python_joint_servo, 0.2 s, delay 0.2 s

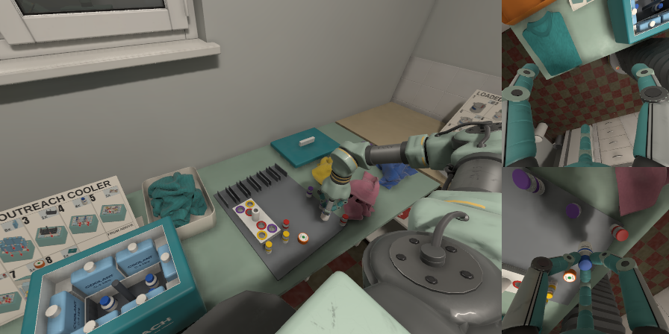R joints 68 90 -101 98 -113 66 -2, 300 -576 103, 0 0 -100, -99 11 0, 16, tips 0 -17 146, 13 8 146, -13 8 145. L joints -14 133 16 85 -85 111 -119, 412 463 542, 0 0 -100, 0 -100 0, 142, tips 0 82 147, 71 -41 147, -71 -41 147. Torso joints 487. Base. Head -38 41. Camera 90 -53 731, 59 -46 -66, -62 -79 0
right.servo_j([1.180, 1.572, -1.769, 1.707, -1.981, 1.157, -0.042])
right.gripper.move(0.016)
right.move_thumb(0.000, -0.017, 0.146)
right.move_index(0.013, 0.008, 0.146)
right.move_middle(-0.013, 0.008, 0.145)
left.servo_j([-0.246, 2.320, 0.287, 1.484, -1.481, 1.945, -2.075])
left.gripper.move(0.142)
left.move_thumb(0.000, 0.082, 0.147)
left.move_index(0.071, -0.041, 0.147)
left.move_middle(-0.071, -0.041, 0.147)
torso.move(0.487)
base.move(0.000, 0.000, 0.000)
head.move(-0.665, 0.720)

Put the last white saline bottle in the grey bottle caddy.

right.servo_j([1.239, 1.527, -1.657, 2.021, -2.169, 1.423, 0.220])
right.gripper.move(0.001)
right.move_thumb(0.000, -0.008, 0.142)
right.move_index(0.002, 0.001, 0.139)
right.move_middle(-0.003, 0.003, 0.140)
left.servo_j([-0.248, 2.321, 0.287, 1.482, -1.480, 1.944, -2.075])
head.move(-0.662, 0.720)
